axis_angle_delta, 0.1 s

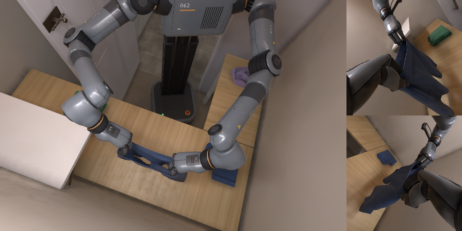R 579 -337 1194, 24 -14 -96, 40 92 -3, 0, tips 16 46 120, 24 57 125, 6 56 124, -13 52 122. L 677 -139 1184, 20 -20 -96, 13 97 -18, 0, tips 15 -39 124, 24 -49 125, 6 -50 125, -13 -49 122. Base. Camera 718 -217 1887, -32 11 -94, 11 99 8

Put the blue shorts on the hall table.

right position: 0.6 -0.5 -0.4; rotation: -0.68 -0.42 -0.61 1.9; thumb: 0.5 2.4 -1.3; index: -0.2 -2.0 -0.9; middle: 0.0 -0.9 -0.4; ring: 0.0 -0.1 -0.1
left position: 0.7 0.2 0.2; rotation: -0.15 -0.99 0.00 1.9; thumb: 0.5 -3.1 -1.4; index: -0.2 1.8 -0.8; middle: 0.0 1.0 -0.6; ring: 0.1 0.1 -0.1
base: 0.0 0.0 0.0
